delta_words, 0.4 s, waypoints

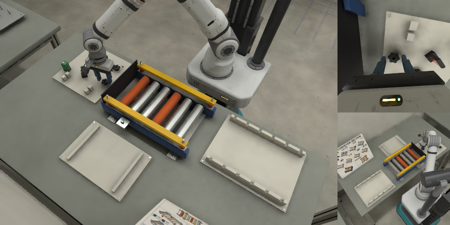R -272 863 736, 0 100 -1, -94 0 33, 44. Base. Camera 1722, 2 84 55, 100 -2 0

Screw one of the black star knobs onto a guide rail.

R down 10 tipaway 0 close 22 B500500500
